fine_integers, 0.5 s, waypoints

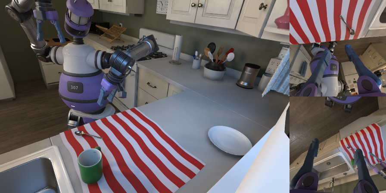R 373 49 1305, 0 0 -100, 0 100 0, 100. L 507 353 1093, -10 -38 -92, 88 -47 9, 41. Camera 1100 587 1471, -87 -9 -49, -14 99 7
37316,4940,130475,-3,31410,18,10000,50723,35277,109309,24421,14325,-4138,4086

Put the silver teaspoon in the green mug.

37300,4894,130469,-5,31415,19,10000,54475,32723,101852,20843,17790,-4993,2783
